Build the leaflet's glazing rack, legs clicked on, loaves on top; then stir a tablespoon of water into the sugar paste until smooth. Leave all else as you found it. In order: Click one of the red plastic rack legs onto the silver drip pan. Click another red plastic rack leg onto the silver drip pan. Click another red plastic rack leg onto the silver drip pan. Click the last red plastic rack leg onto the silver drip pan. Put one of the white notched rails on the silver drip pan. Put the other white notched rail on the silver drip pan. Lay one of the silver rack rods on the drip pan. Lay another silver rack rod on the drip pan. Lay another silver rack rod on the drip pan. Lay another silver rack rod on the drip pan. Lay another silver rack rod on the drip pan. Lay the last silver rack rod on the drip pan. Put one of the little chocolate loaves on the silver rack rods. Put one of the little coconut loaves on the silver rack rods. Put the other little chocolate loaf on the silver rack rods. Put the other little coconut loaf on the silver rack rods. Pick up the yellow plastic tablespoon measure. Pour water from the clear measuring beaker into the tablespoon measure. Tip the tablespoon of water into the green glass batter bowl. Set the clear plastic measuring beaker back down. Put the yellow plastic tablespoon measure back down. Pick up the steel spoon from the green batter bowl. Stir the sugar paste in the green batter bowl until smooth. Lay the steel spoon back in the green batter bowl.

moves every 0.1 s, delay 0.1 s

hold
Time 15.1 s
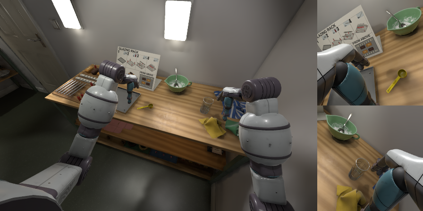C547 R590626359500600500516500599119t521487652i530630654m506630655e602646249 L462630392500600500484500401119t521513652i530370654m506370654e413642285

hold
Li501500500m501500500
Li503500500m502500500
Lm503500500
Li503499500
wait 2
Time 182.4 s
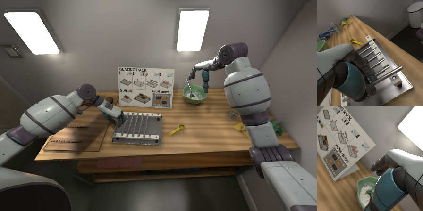C547 R562614396500600500457500590119t521486652i530630654m506630655e608621286 L445659354500600499400500509004t521455653i534431654m510430655e359611271

L562501505501499499500
L562501504501498499500
L562501503
L559500502500499500500
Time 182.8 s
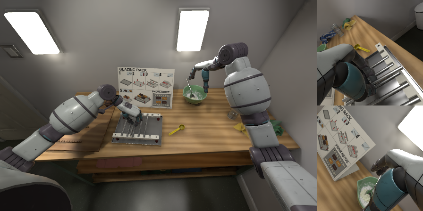C547 R562614396500600500457500590119t521486652i530630654m506630655e608621286 L471659356500600500400500507004t521455653i534431654m510430655e374621281

L548501502500499500500
L533501502
L518500501
L510499500
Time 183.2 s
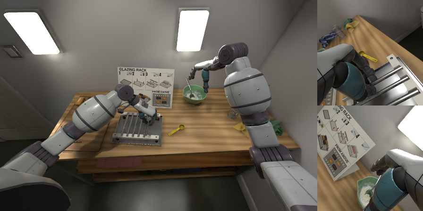C547 R562614396500600500457500590119t521486652i530630654m506630655e608621286 L488660357499600499400499506004t521455653i534431654m510430655e384626288

hold
L501500500
hold
hold
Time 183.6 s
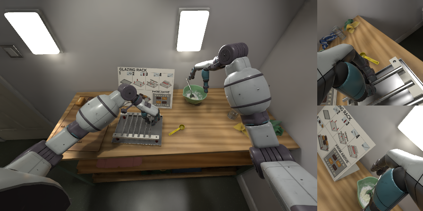C547 R562614396500600500457500590119t521486652i530630654m506630655e608621286 L490659358500600500400500506004t521455653i534431654m510430655e385627288

L501504500503499499500
L502507500506498499500
L503510500507498500500
L503509501507499500500
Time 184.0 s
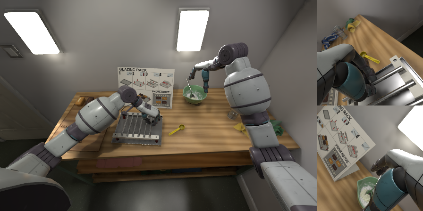C547 R562614396500600500457500590119t521486652i530630654m506630655e608621286 L491661358500600505400500504004t521455653i534431654m510430655e385627286

L502510500
L500510499502500499500
L500506497
L500502495500499500500t504477492i498509497m498512494
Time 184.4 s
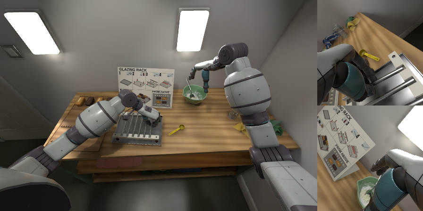C547 R562614396500600500457500590119t521486652i530630654m506630655e608621286 L491665358501600510400501504004t521455653i534431654m510430655e384629283

L500503496497500500500
L500504499495500500500
L501506502493500501500
L501507502493500501500
